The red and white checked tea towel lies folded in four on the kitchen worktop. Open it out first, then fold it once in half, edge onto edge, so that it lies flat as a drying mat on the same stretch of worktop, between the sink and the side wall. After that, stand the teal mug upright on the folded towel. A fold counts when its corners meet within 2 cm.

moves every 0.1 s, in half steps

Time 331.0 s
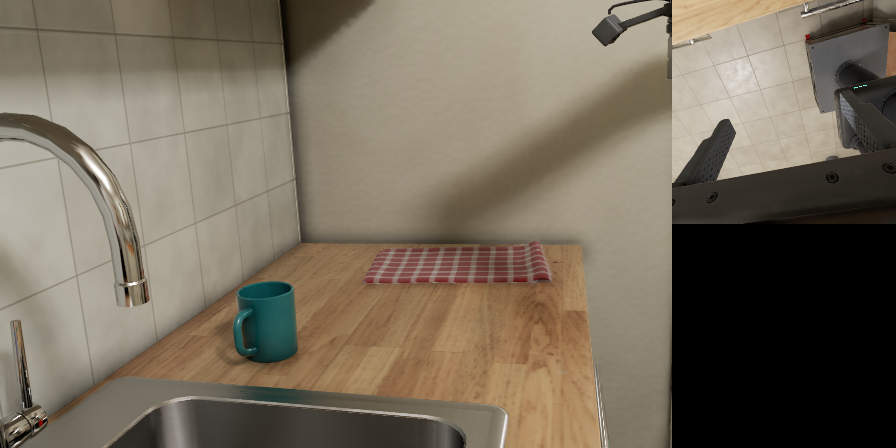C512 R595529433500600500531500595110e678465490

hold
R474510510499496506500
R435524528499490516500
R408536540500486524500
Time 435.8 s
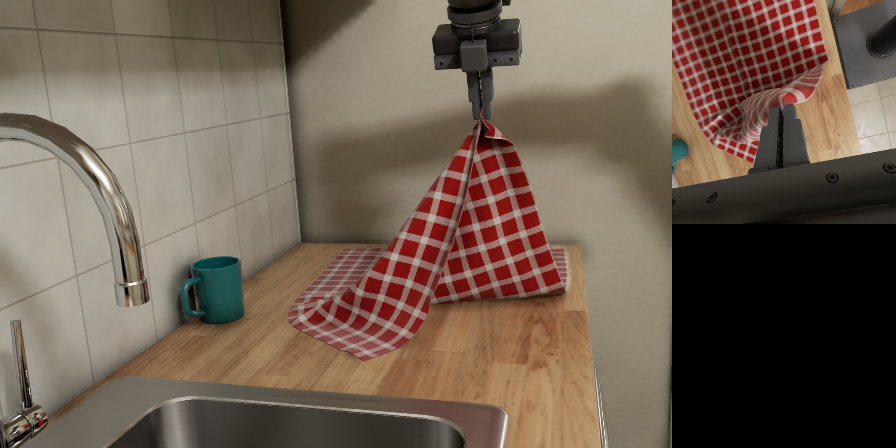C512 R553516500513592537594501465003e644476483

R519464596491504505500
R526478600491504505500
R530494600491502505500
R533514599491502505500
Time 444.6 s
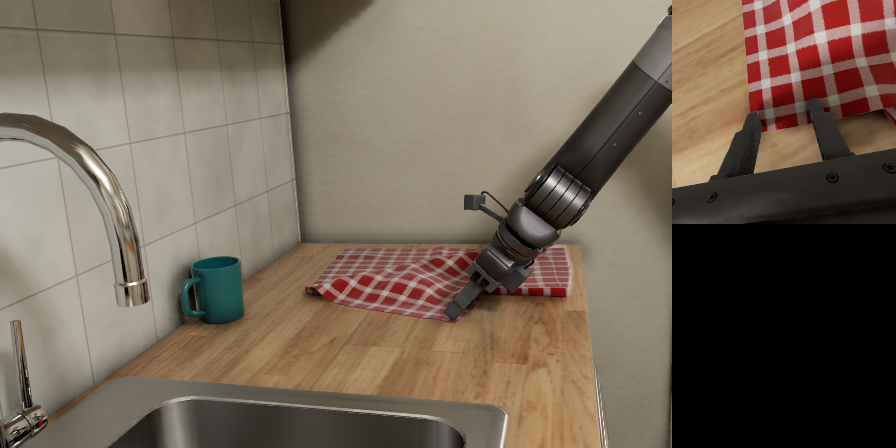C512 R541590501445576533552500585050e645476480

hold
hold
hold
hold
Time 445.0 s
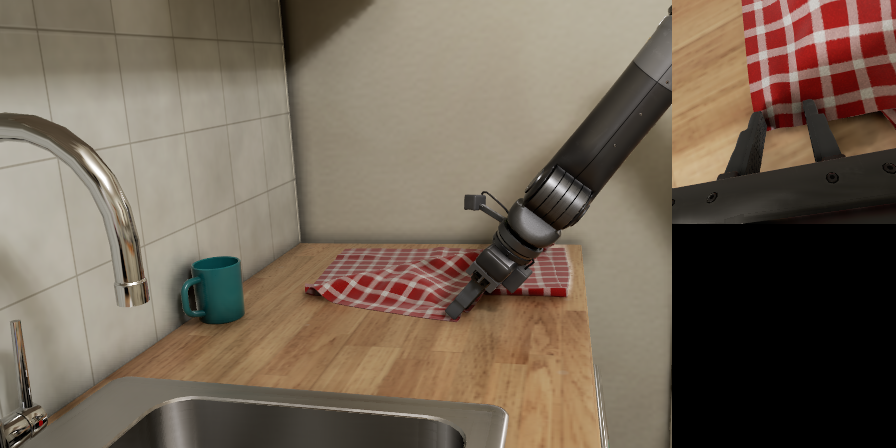C512 R541590501445576534552500585040e645476480

hold
R500504500500500498490
hold
hold
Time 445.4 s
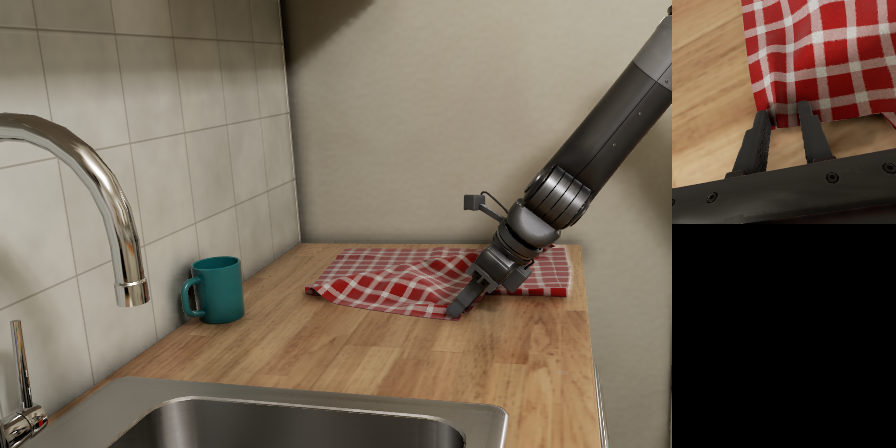C512 R541590501445576534552500585030e645476480

R500504500498500500500
hold
hold
hold
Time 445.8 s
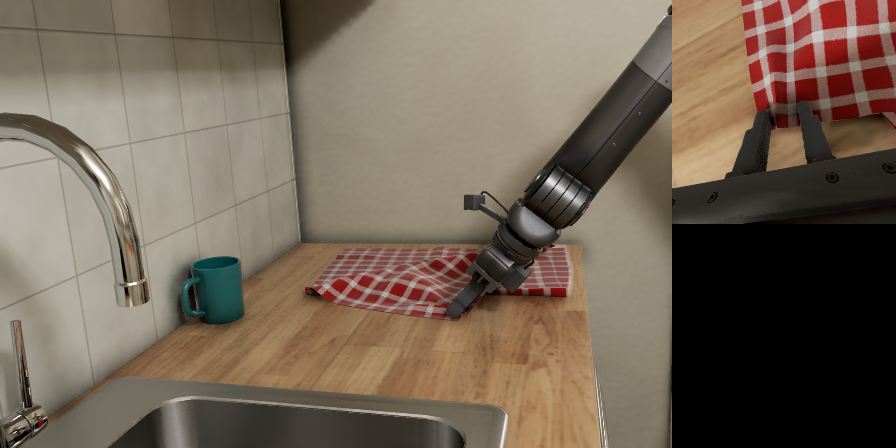C512 R541590501445576533552500585030e645476480

hold
hold
hold
hold
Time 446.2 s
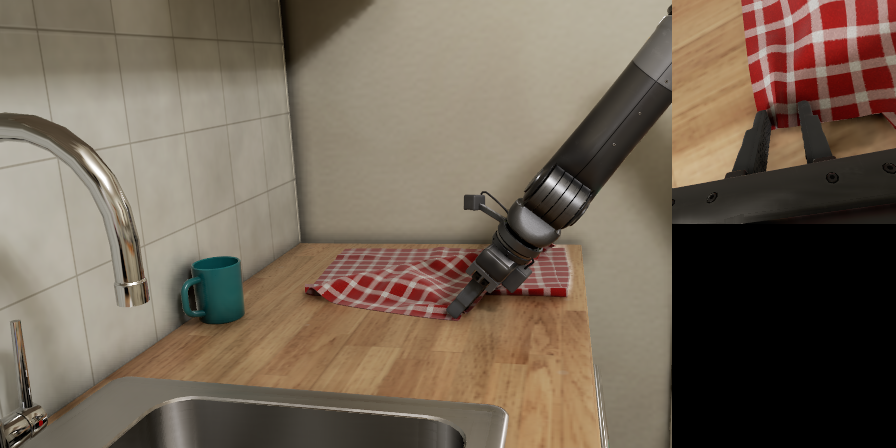C512 R541590501445576533552500585030e645476480

hold
hold
hold
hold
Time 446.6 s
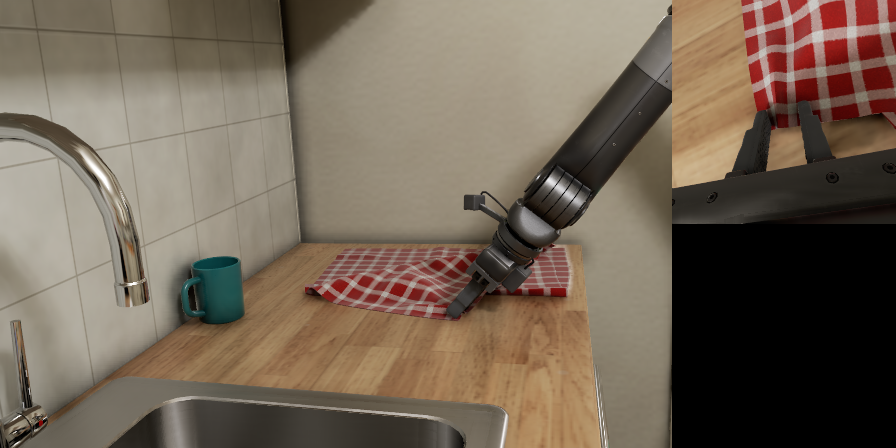C512 R541590501445576533552500585030e645476480

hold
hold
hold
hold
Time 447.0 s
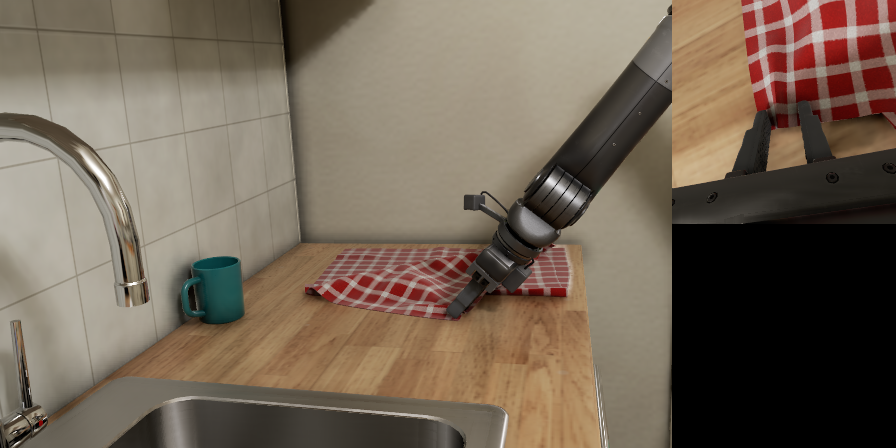C512 R541590501445576533552500585030e645476480

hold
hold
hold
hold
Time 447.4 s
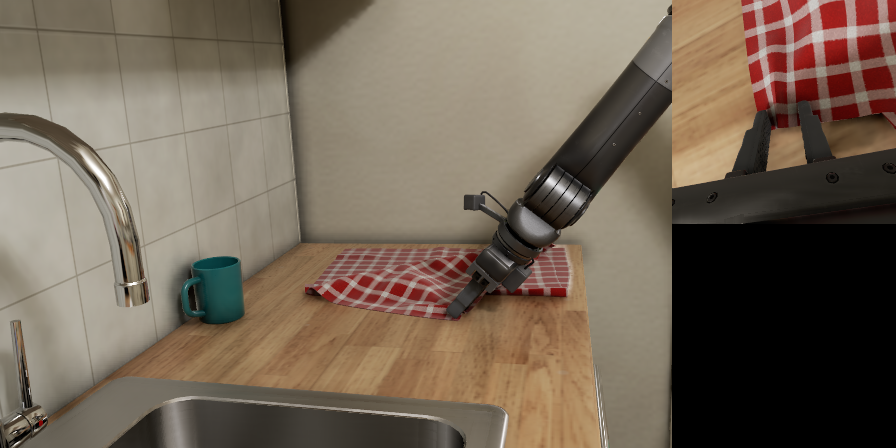C512 R541590501445576533552500585030e645476480

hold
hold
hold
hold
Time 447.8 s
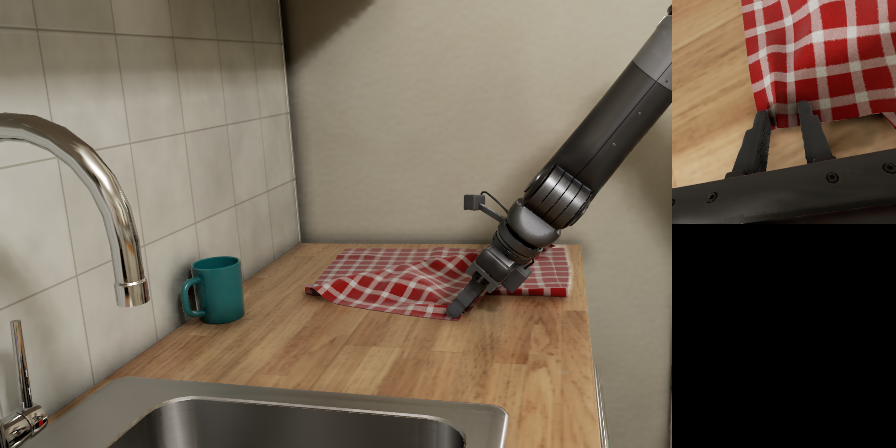C512 R541590501445576533552500585030e645476480

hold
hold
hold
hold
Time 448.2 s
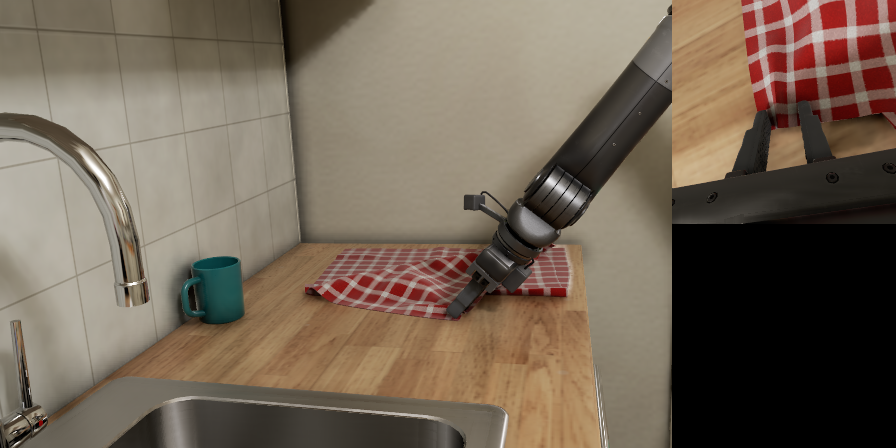C512 R541590501445576533552500585030e645476480

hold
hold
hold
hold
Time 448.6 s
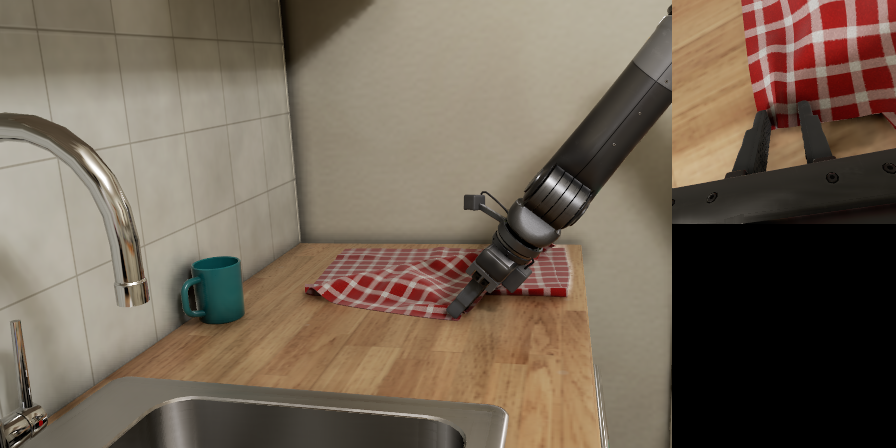C512 R541590501445576533552500585030e645476480

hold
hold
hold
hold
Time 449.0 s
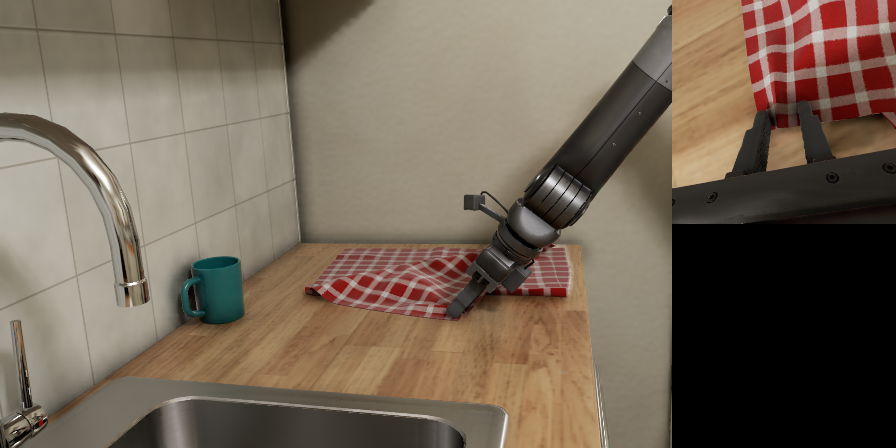C512 R541590501445576533552500585030e645476480

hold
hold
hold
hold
